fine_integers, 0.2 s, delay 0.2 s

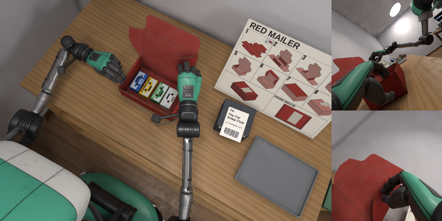R 652 -61 163, 73 39 -56, 49 27 83, 3, tips 15 38 124, 24 56 126, 6 56 125, -10 40 66, -22 39 60. L 543 151 64, 2 -73 -68, 0 68 -73, 44, tips 15 -18 124, 24 -77 125, 6 -77 125, -10 -40 66, -22 -39 59. Base. Camera 234 -216 960, 30 16 -94, 49 -87 2
65195,-6052,16350,12320,20735,11033,335,1486,3781,12444,2390,5624,12579,608,5608,12509,-966,4043,6621,-2160,3857,5956,54295,15118,6379,-83,28646,-12513,4417,1504,-1753,12423,2413,-7688,12542,613,-7651,12513,-992,-4012,6601,-2157,-3919,5913,0,0,0

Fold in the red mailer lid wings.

66552,-5653,16338,12200,20951,11170,438,1477,3790,12443,2415,5758,12627,608,5640,12552,-966,4040,6545,-2144,3858,5959,54291,15145,4811,-142,28884,-12233,3067,1519,-1679,12448,2219,-6483,12341,591,-6965,12487,-1000,-4046,6532,-2053,-3859,5948,2,0,0
